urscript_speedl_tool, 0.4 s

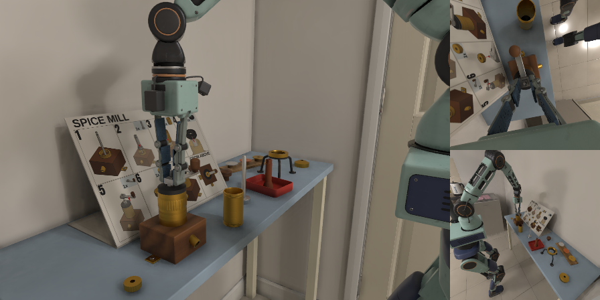R -106 191 601, 0 100 0, 84 0 -54, 23. Base. Camera 357, 0 23 97, 100 -1 0

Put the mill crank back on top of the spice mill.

speedl(in_tool([-0.002, -0.001, 0.001, 0.00, -0.01, 0.00]), a=5)
rq_move(180)
set_base([0.000, 0.000, 0.000])
